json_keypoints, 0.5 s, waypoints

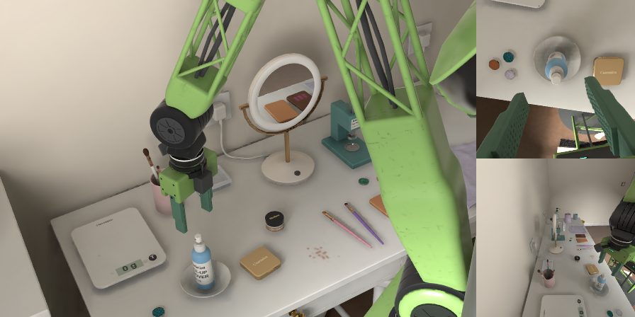R 518 126 196, 5 0 -100, 0 -100 0, 64. Base. Camera -189 760 1019, 54 -60 -59, -78 -62 -9
{"arm": {"points": [511.5, 125.7, 315.8, 517.5, 167.7, 196.0, 517.6, 83.9, 195.9]}, "base": [0.0, 0.0, 0.000]}

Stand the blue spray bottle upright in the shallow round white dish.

{"done": true}
